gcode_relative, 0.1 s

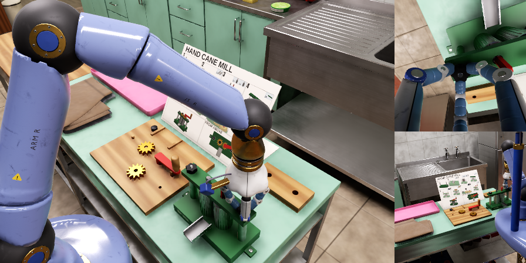R 454 -151 136, 0 0 -100, 74 67 0, 21, tips 0 -18 145, 16 9 145, -16 9 145. Base. Camera 116 -414 720, 49 59 -64, 74 -67 -5

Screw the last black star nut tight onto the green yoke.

G91 G1 X0.0 Y0.0 Z0.0 A0.0 B0.0 C-12.5 S5.8
M100 (middle) -1.0 -0.3 0.8
